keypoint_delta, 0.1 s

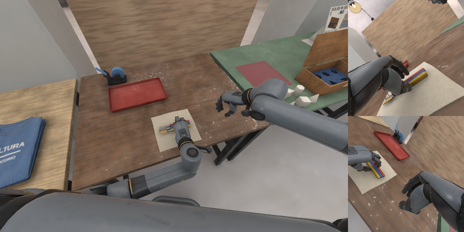R 228 499 382, 0 100 0, -58 0 82, 21, tips 17 28 124, 25 66 125, 6 66 124, -13 40 67. L 32 608 361, -14 83 55, 21 56 -80, 25, tips 17 -33 124, 26 -75 125, 6 -75 125, -14 -43 56. Base. Head 6 54. Camera 634, 0 81 58, 100 0 0

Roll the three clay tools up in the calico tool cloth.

R500500500505500493495500507t500495500i500505500m500505500r500499499 L498491498501503496499497504t500510500i500504500m500504500r500502510 B500500500
